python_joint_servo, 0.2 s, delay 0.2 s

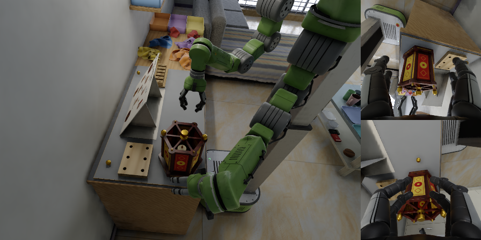R joints -38 -16 67 70 128 148 -10, 394 87 1036, 2 18 -98, -99 16 0, 37, tips 18 -26 147, 18 26 147, -18 27 147, -18 -26 147. L joints 53 -9 80 29 135 159 -101, 383 436 1006, 11 -48 -87, 97 23 0, 126, tips 18 74 147, 18 -74 147, -18 -74 147, -18 74 147. Torso joints 814. Base. Camera 475 736 1645, -4 -68 -74, -100 -3 8
right.servo_j([-0.660, -0.282, 1.168, 1.217, 2.231, 2.581, -0.166])
right.gripper.move(0.037)
right.move_thumb(0.018, -0.026, 0.147)
right.move_index(0.018, 0.026, 0.147)
right.move_middle(-0.018, 0.027, 0.147)
right.move_ring(-0.018, -0.026, 0.147)
left.servo_j([0.920, -0.161, 1.389, 0.505, 2.365, 2.781, -1.767])
left.gripper.move(0.126)
left.move_thumb(0.018, 0.074, 0.147)
left.move_index(0.018, -0.074, 0.147)
left.move_middle(-0.018, -0.074, 0.147)
left.move_ring(-0.018, 0.074, 0.147)
torso.move(0.814)
base.move(0.000, 0.000, 0.000)

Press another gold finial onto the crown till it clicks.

right.servo_j([-0.637, -0.212, 0.877, 1.274, 2.445, 2.289, -0.035])
right.gripper.move(0.036)
left.servo_j([0.921, -0.161, 1.388, 0.506, 2.365, 2.780, -1.766])
